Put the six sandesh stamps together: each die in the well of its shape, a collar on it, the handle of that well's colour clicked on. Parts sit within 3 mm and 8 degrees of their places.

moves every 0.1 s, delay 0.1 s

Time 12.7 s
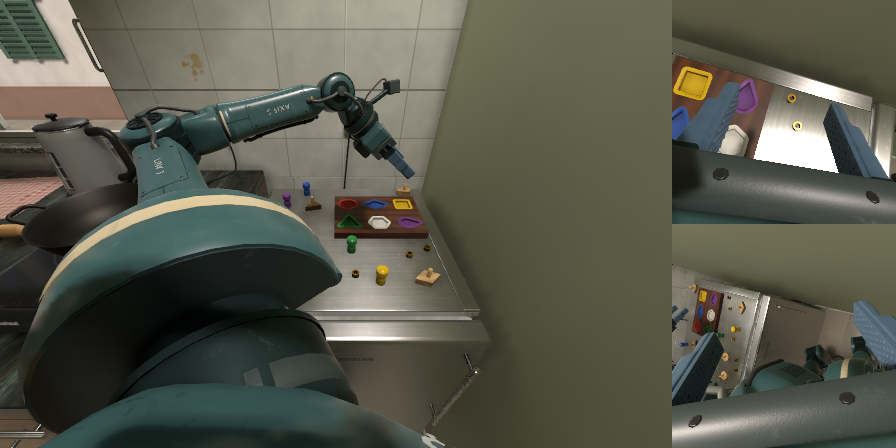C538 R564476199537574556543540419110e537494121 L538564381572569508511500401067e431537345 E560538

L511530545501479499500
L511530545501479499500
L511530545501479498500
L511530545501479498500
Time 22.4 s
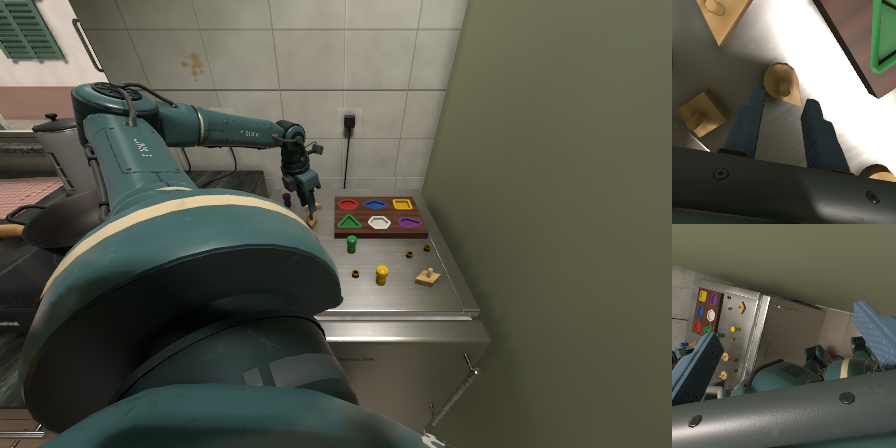C538 R564476199537574556543540419110e537494121 L479604398513598511563500423032e424526338 E560538

L502522502
L502520502
L502514502
L501507501
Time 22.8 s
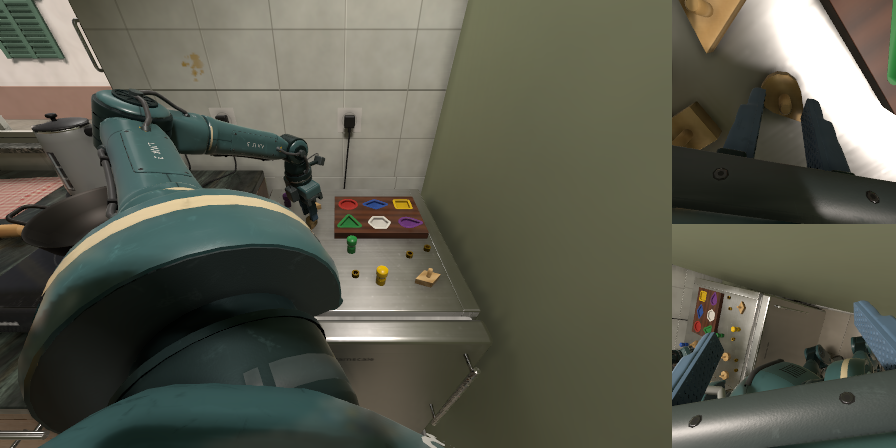C538 R564476199537574556543540419110e537494121 L479612399513599511564500423032e426529340 E560538

hold
L500501500
hold
L500500500500500500468
hold
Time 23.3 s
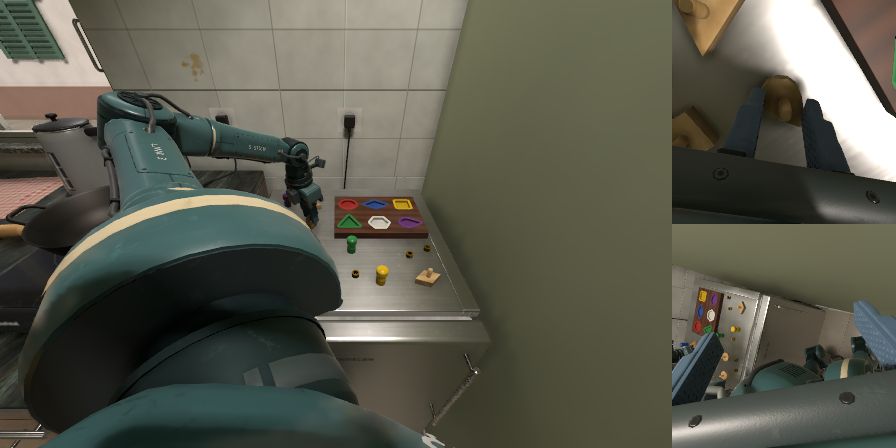C538 R564476199537574556543540419110e537494121 L480613399513598511564500423032e427530341 E560538

hold
hold
hold
hold
